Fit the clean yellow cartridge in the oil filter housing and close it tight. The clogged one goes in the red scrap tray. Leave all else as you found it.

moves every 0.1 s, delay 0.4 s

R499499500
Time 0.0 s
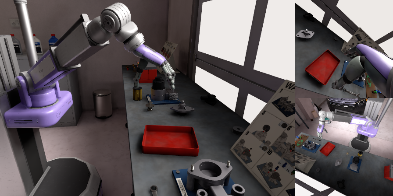C521 R507547400500600500600500504093t515490622i521603619m504605623r487605619l472601598e461508409

hold
Ri501500500r500493502l500498501
Ri502500500m501500500r500464501l501481507
Rm502500500r501442485l504457503
Rm502500500r503439464l509440482
Ri501500500r504461462l509452467
Rr503484472l507474470
Rr501497489l503492483
Rr500499495
R500498501r500499497
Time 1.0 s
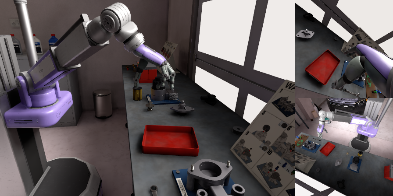C521 R507547400500600500600500504093t515490622i523603619m506605623r490540599l477547596e461508409

R500495501e500495501
R499490500e500491500
R499485500e500486500
R499481500e500482500
R500477500e500478499
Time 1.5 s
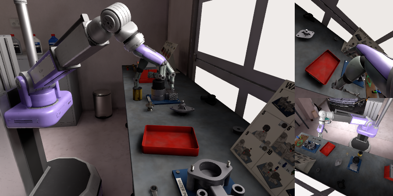C521 R507547400500600500600500504093t515490622i524603619m506605623r491532579l482532571e461507409

R499476500e500477500
R499476501r500500499e500477500
R499477501e500478500
R500477500e500478499
R500479500e500479500
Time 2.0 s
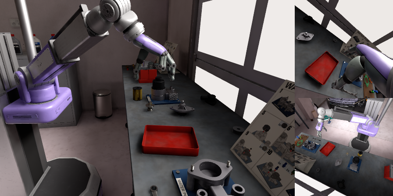C521 R507538400500600500600500504093t515490622i524603619m506605623r491531579l482532571e462497409

R499480500e500481500
R499480500e500481500
R499480500e500481500
R499481501e500481500
R499479501e500480500
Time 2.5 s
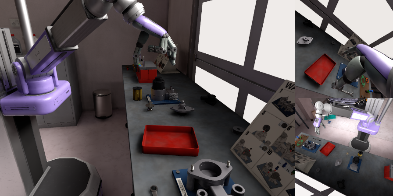C521 R507526400500600500600500504093t515490622i524603619m506605623r491532579l482532571e462485409

R500476500e501477500
R500476500e500476500
R499479500e500479500
R499478500e500479500
R499479500e500480500
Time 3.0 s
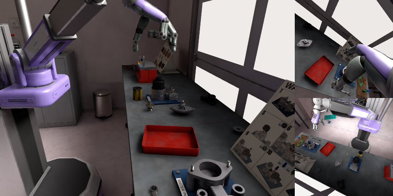C521 R507515400500600500600500504093t515490622i524603619m506605623r491532579l482532571e462474409

R499480501e500481500
R499480501e500481500
R500478500e500478500
R500477500e500477500
R499477500e500478500
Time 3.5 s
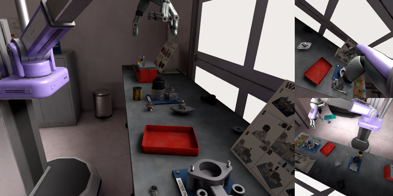C521 R507503400500600500600500504093t515490622i524603619m506605623r491532579l482532571e461464409

R499480501e499480500
R499480500e500481500
R499480500e500481500
R499482500e500482500
R499484501e500484501
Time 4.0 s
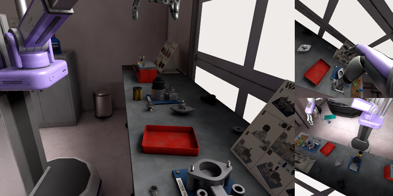C521 R507493400500600500600500504093t515490622i524603619m506605623r491532579l482532571e461452409

R499488501e500488501
R499493500
hold
hold
hold
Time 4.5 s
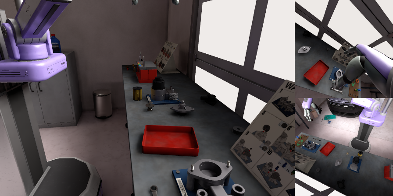C521 R507484400500600500600500504093t515490622i524603619m506605623r491532579l482532571e461444409

hold
R500505510500505500500t500501500m500499500
R501511520500510500500t500505500i500496501m500496500
R502518531500515500500t500507502i500497501m500497501r500500499l501500500
R503522538500518500500t501523502i499490503m500488501r500499496l501500497
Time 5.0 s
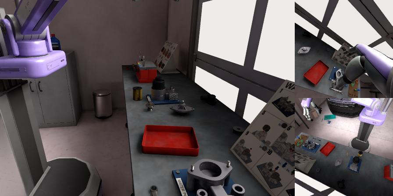C521 R507483400500600500600500504093t515490622i524603619m506605623r491532579l482532571e461443409

R503524541500520500500t500501500i500501500m500498500r500500499l500501500
R503525542499521499500t500500499i500501500m500499500l500500501
R502526542499522500500t499490498m500504499r500500501
R502525542500521500500
R503525543500521500500t500496499
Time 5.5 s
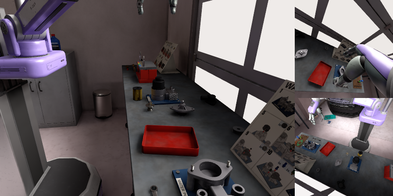C521 R509493416500600501597500476076t516505624i523596621m506596624r491531577l482532569e461453430

R503526542500521500500
R503525542500521500500
R503525541500521500500
R503525541500521500500
R503525541500521500500
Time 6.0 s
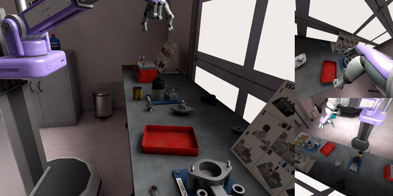C521 R511507439500600500581500441089t515495622i524600620m506600623r491531578l482532570e463465459

R503526542501521500500
R503525541501521500500
R503525541500521500500
R503525541500521500500
R503525540501521500500
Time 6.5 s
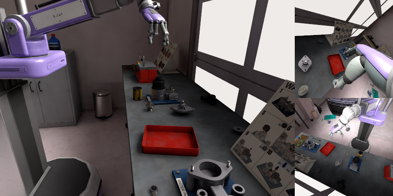C521 R513521461500600500552500414090t515495622i524600620m506600623r491531578l482532570e470477484

R503526541501521500500
R503525541501521500500
R503525541501521501500
R503525540501521501500
R503526540501520500500
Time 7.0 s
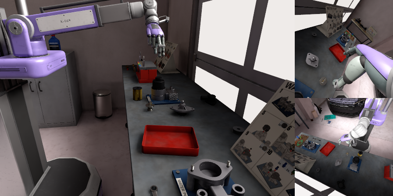C521 R515536483501600499515499401090t515495622i524600620m506600623r491531578l482532570e482489507

R503526539501520500500
R503527538501520501500
R503529532501517501500
R502530524501513500500
R500527514501508500500
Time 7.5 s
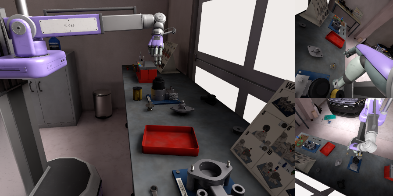C521 R516550505501600499477499403090t515495622i524600620m506600623r491531578l482532570e495500527

R500521506
R500512500
R499503499501500500500
hold
hold
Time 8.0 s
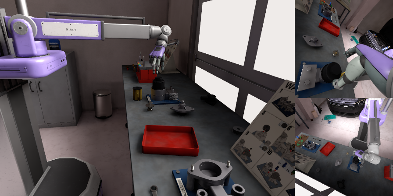C521 R518565517500600499457499410090t515495622i524600620m506600623r491531578l482532570e502513536

hold
hold
R499498498
hold
R499498498
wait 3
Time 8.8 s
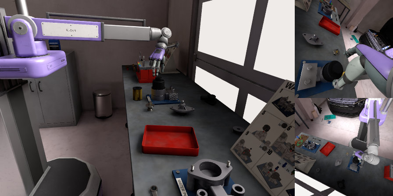C521 R517565517500600500457500410090t515495622i524600620m506600623r491531578l482532570e502514536

R499506500500504500500
R499513502500508500500
R499518501500511500500
R499518500501512500500
R499518499501511500500
R499517499500510500500
R499515500500509500500
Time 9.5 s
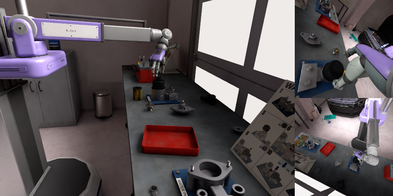C521 R517569517500600499450499413090t515495622i524600620m506600623r491531578l482532570e505518536

R499512500500508500500
R499507499
hold
hold
hold
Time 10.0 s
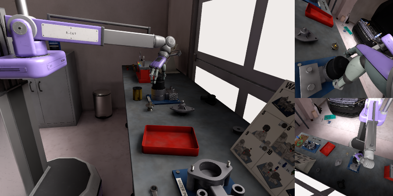C521 R517579517500600500435499424090t515495622i524600620m506600623r491531578l482532570e509526534

Rt500504500i500497501m500496500
Rt500507500i500494502m500493500
Rt500510500i500491502m500490500
Rt500511500i500490502m500489500
Rt500511500i500489501m500489500
Rt500509500i500497500m500494500
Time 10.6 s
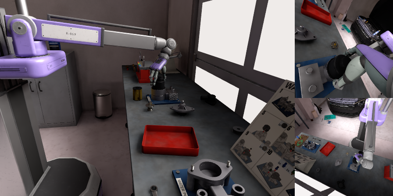C521 R517580517500600500433499426083t515498622i524597621m506597623r491531578l482532570e509526534

Rt500506501i500494501r500500499
Rt502527497i499485501m500486498r500499496l501500497
Rt504544489i498474500m500476495l502499496
Rt504549485i498472499m500474494r500499496
R499499499500498500500t505551483i497470497m500472493r500499496l502500496
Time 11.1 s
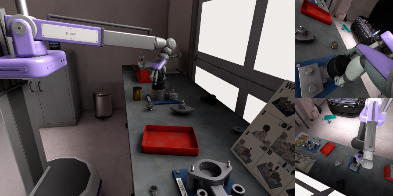C521 R517580517500600500433499426067t515506622i524589623m506588623r491531578l482532570e509526534

R499499499500495500500r500499496l502500496
R499500499500488500500r500499496l501499496
R499499499500479500500r500499496l501499496
R500499499500467500500
R501499499500454500500t498550483m500474493r500499496l500500497
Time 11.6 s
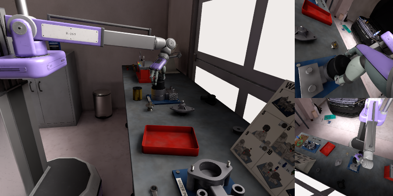C521 R517580517500600500437500422064t517507623i523587623m506585623r492530573l484531563e508526534

R501499499499445500500t497548484i500472498m501475494r500499496
R501500500499443499500
R500500500499444499500t501546485i499473498m501475494r500500496l500501499
R500500500500443499500
R500500500500444499500
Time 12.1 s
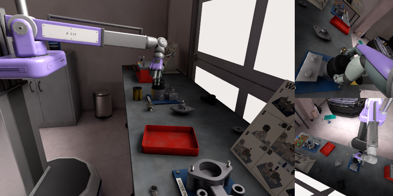C521 R517580517499600501495501400064t516508623i523587623m505586623r492528568l483530559e492525536

R499500500500444499500
R499500500500445499500t507546485i497474498r500501497l501500500
R499500500501446499500
R499500500501447499500
R500500500501448500500t509546485m499473493
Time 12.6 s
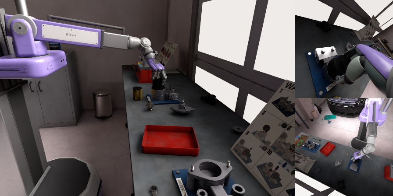C521 R518580517499600500583501444063t511508623i525587623m506587623r492528565l483531557e469525523

R500500500501449500500
R499500500501448500500
R499500501502445500500
R499500501502443501500t506546485i497474498m501475494
R499500501502444501500
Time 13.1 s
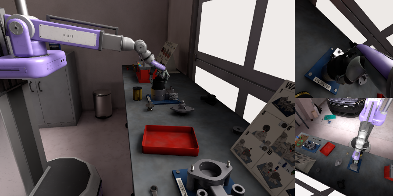C521 R518579517499600499593501537064t514508623i524587623m505586623r492529564l483531556e469524502

R498500501501445501500t505545485
R498500501501443501500t505545486
R498500501501443502500m501476495
R498500501501443502500
R498500500500444502500
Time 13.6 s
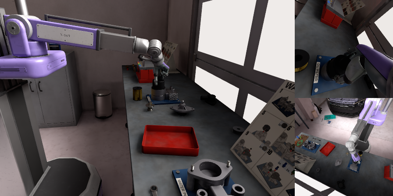C521 R518579517501600499519501598064t515508623i523587623m505586623r492529564l483531556e490525490

R498500500500448502500t503544487i498476499m500477495
R498500500500457502500
R498500500500470502500
R498500500500484501500t501545486i499475498
hold
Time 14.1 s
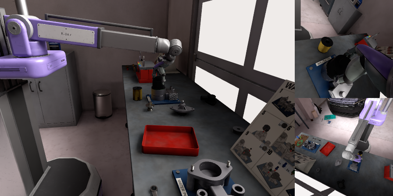C521 R518579518501600500427501569064t517507623i523587623m506585623r492529564l483531556e515525500

hold
R498500499500501501500t500543489i498477499m501479496
R498500499500503501500t500520498i499490501m500490499r500500499
R498500500500504501500t501500500i499500500m499500500r500501500l501500500
R498500500500506501500t502500500i500501500m499500500r499500500l499500500
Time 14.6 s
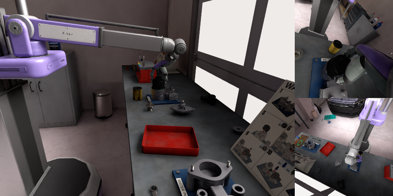C521 R517579518501600500411501546064t517507623i524587623m505586623r492529564l483531556e519525506

R499500500500511501500t502500500m500501500r500500499l499500500
R499500499500519500500t501501500i500501500m500501500r500500499l500500501
R499500499500532500500t501500500i500502500m500502500l501500500
R499499499501545500500t501496500i499505499m500506500r500500502l501500502
R499499500501551500500t500494499i499508498m501508500r500500503l500500505
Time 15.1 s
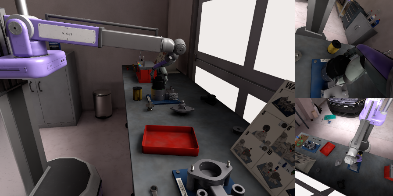C521 R517579518500600500416500555069t516504623i524588623m505587623r492529564l482531556e518525504

R498498499501553499500t499494499i500507498m501509500r499501510l500501510
R499498499500552499500t499497499i500503499m501505500l500500506
R499498499500552499500t499500500l500501508
R499498499501552499500r500501503l500501506
R499498499501552499500r500501503
